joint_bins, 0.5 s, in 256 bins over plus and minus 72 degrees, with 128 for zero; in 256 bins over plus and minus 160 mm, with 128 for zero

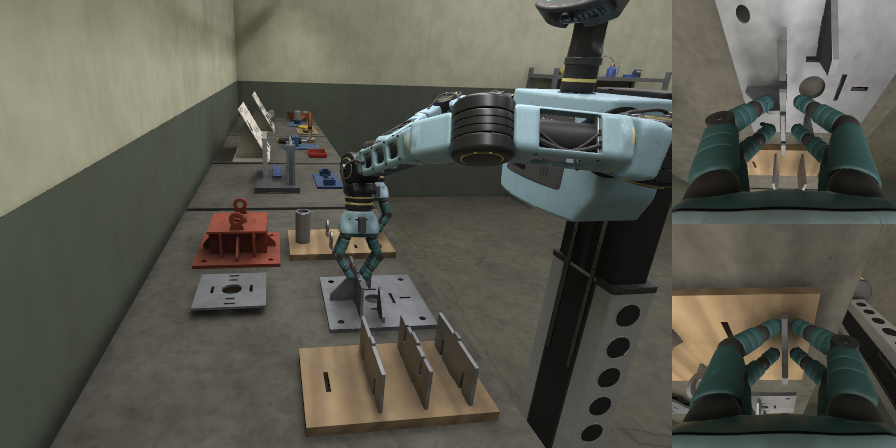R joints 77 90 -101 115 92 -63 -158, 361 -359 42, 0 23 -97, -100 1 0, 8, tips 19 -10 131, 19 15 131, -19 15 131, -19 -13 131. L joints 98 -1 -118 73 101 -77 69, 482 1 78, 2 21 -98, -100 2 -2, 19, tips 19 17 131, 19 -18 131, -19 -17 131, -19 16 131. Torso joints 736. Base. Camera 659 820 498, -14 -93 -35, -99 14 3

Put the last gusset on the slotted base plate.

128 128 128 128 128 128 128 1 128 134 126 128 121 125 128 120 125 128 135 125 146 161 125 165 129 128 127 64 128 127 128 128 129 128 128 129 128 128 127 128 128 128 128 128
